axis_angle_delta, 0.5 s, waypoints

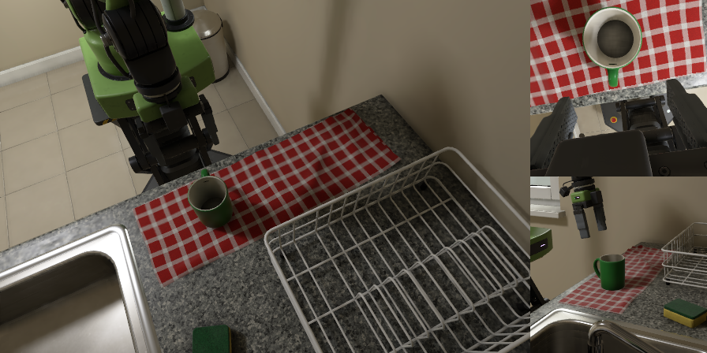R 376 45 1093, 21 0 -98, 0 -100 0, 94. Camera 772 44 1598, -47 17 -87, 43 90 -5

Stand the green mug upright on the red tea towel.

done
